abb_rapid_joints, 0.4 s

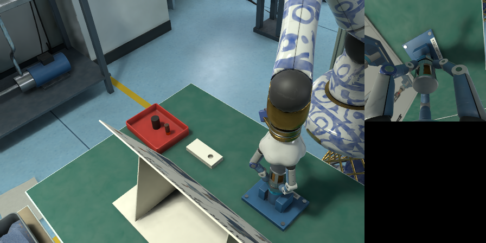R joints 16 31 52 102 -28 61 -92, 471 178 946, 0 0 -100, -75 66 0, 33, tips 0 -25 146, 22 12 146, -20 12 146. Torso joints 493. Camera 823 553 1616, -26 -67 -69, -89 44 -10
MoveAbsJ [15.9,31.3,52.1,102.2,-28.1,60.6,-92.5], vmax, fine, tool0;
g_MoveTo 32.6;
Set_thumb [0.0,-24.8,146.0];
Set_index [21.8,12.1,146.4];
Set_middle [-20.1,11.5,145.6];
Set_torso [493.1];

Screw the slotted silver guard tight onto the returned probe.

MoveAbsJ [7.8,26.8,40.1,102.5,-19.9,58.0,-48.9], vmax, fine, tool0;
g_MoveTo 17.4;
Set_thumb [0.0,0.2,133.0];
Set_index [-10.2,-5.9,125.4];
Set_middle [8.9,-5.5,126.6];
